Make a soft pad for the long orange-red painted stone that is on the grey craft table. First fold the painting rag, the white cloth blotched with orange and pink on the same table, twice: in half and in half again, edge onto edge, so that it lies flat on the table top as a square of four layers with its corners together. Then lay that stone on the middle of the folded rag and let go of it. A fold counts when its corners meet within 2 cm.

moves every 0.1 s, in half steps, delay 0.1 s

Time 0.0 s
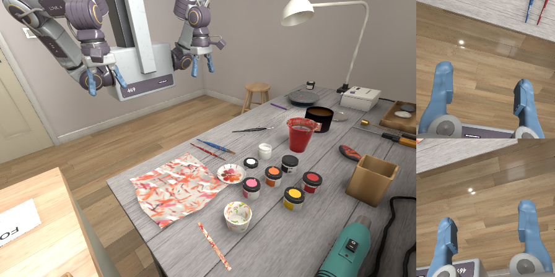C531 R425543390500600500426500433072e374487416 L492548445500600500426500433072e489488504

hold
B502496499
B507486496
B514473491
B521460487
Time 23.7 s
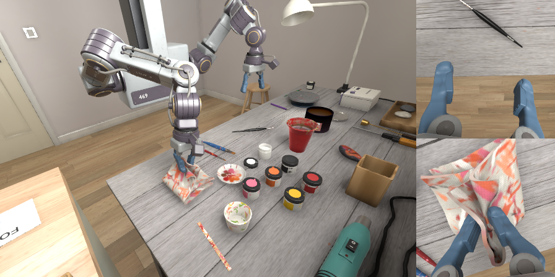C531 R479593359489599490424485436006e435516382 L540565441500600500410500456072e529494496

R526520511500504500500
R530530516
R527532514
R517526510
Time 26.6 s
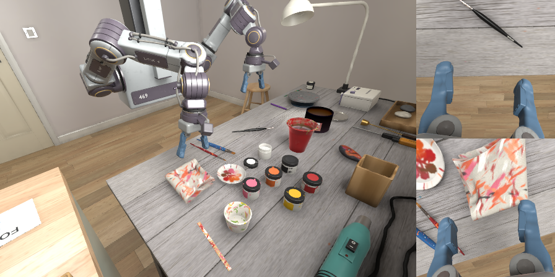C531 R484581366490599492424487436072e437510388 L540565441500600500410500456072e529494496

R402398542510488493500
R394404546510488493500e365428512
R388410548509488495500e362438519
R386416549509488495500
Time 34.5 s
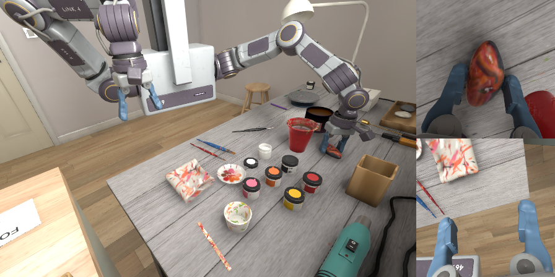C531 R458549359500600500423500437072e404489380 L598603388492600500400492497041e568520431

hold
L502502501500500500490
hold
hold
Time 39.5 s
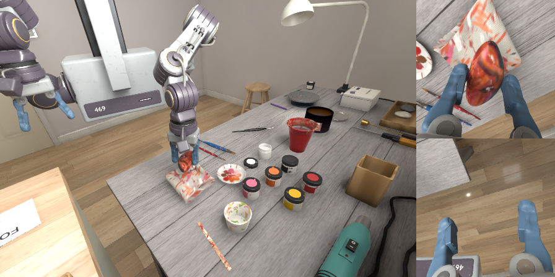C531 R406549352500600500423500437072e352489372 L479585358492600502402492516039e494506412

L500502500
L500518500
L499538502
L501552502
L501558502
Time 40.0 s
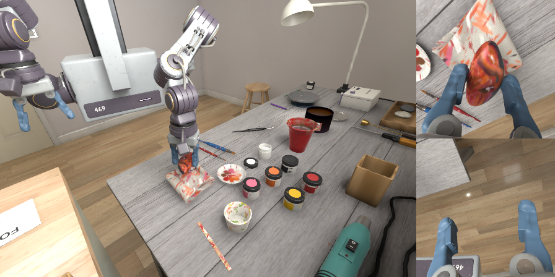C531 R406549352500600500423500437072e352489372 L479588358492600502402492516039e494508411

L500554500
L500546500
L500534500
L500524500
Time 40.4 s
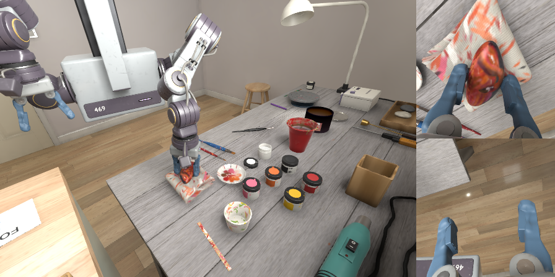C531 R406549352500600500423500437072e352489372 L479597359492600502402492516039e496512408

hold
hold
hold
hold
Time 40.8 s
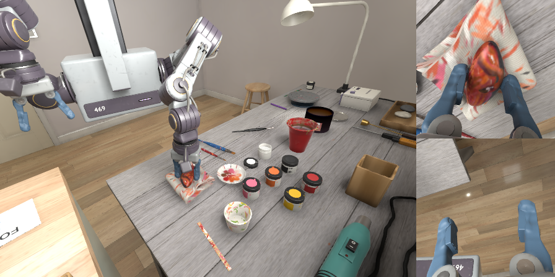C531 R406549352500600500423500437072e352489372 L479600359492600502402492516039e496514408

L500502500500500500518
hold
hold
hold
hold
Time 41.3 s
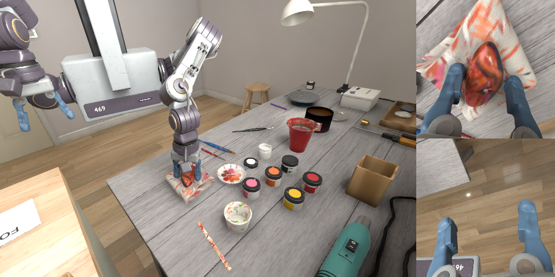C531 R406549352500600500423500437072e352489372 L479600359492600502402492516051e496514408

hold
L500488500
L499466502
L502438509
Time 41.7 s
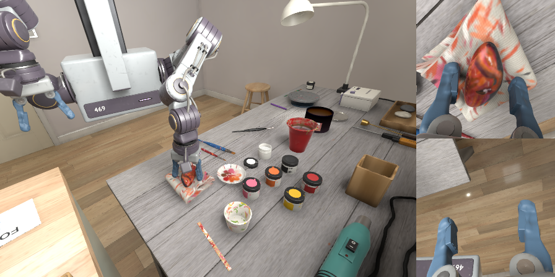C531 R406549352500600500423500437072e352489372 L479600359492600502402492516057e496514408

L505416520
L514410543
L524418576
L529432605
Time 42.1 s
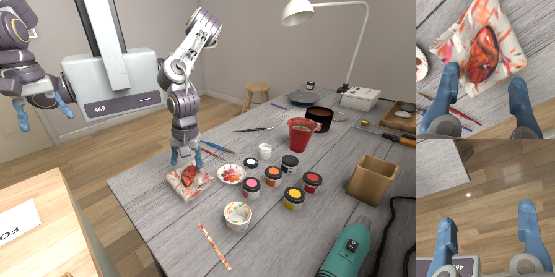C531 R406549352500600500423500437072e352489372 L480588361493600501402493516058e496507413

L535444621e559464615
L532454622
L532460616
L527466602
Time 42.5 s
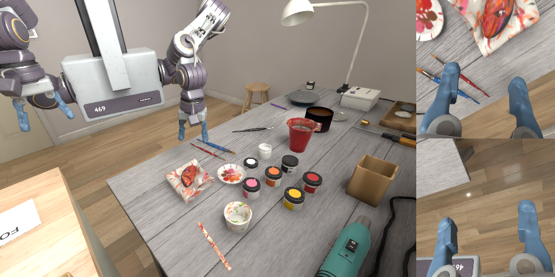C531 R406549352500600500423500437072e352489372 L485578378493600500402493516058e505499430

L523472587
L516480564
L509490537502500501500
L504496517
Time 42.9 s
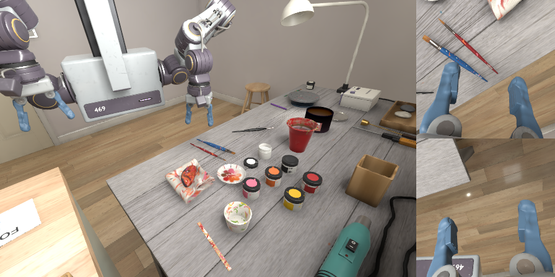C531 R406549352500600500423500437072e352489372 L489573393493600501402493516058e510498445

hold
hold
hold
hold
hold
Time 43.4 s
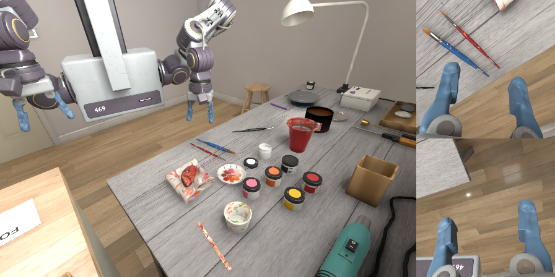C531 R406549352500600500423500437072e352489372 L489573395492600501402492516058e510498447

L502500501
hold
hold
hold
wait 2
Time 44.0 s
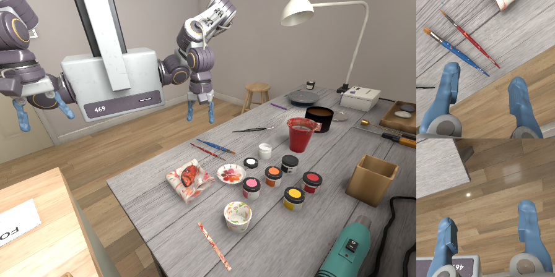C531 R406549352500600500423500437072e352489372 L490573395492600501402492516058e510498447

hold
hold
hold
hold
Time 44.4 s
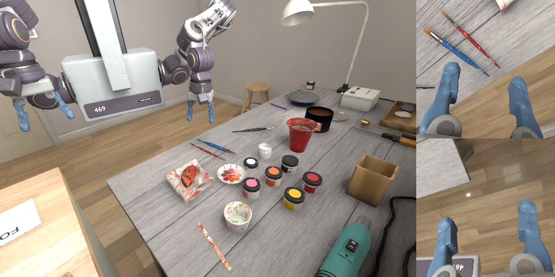C531 R406549352500600500423500437072e352489372 L490573395492600501402492516058e510498447

done
